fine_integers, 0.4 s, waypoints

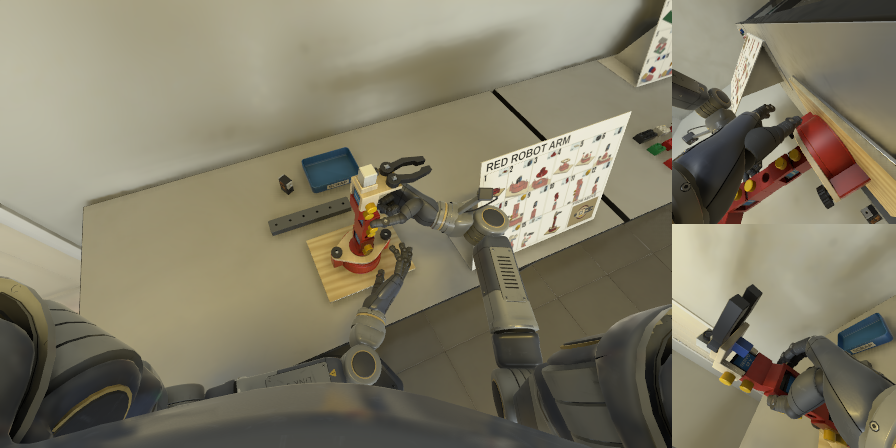R 398 -52 960, -40 92 1, 91 40 4, 42, tips 16 14 125, 24 72 125, 7 71 125, -10 43 56, -22 42 51. L 346 -68 822, 92 36 -14, -35 93 9, 49, tips 61 -77 102, 27 -138 103, 5 -143 112, -17 -120 116, -35 -86 105. Base. Head 2 61. Camera 93 4 1441, 49 2 -87, 3 -100 0
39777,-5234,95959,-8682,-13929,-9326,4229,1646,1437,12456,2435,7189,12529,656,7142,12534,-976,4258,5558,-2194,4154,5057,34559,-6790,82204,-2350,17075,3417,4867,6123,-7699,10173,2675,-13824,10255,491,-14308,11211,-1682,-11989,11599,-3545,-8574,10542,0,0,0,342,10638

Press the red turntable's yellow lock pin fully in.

39969,-5374,95584,-8706,-13913,-9276,2742,1480,5327,11357,2174,5209,11956,543,5326,11852,-985,4278,5532,-2160,4155,5057,34774,-7021,81804,-2403,17082,3347,550,5624,-8212,8842,1655,-9701,12627,346,-9512,12580,-1643,-11103,11817,-4120,-10626,9834,27,-31,-6,343,10637
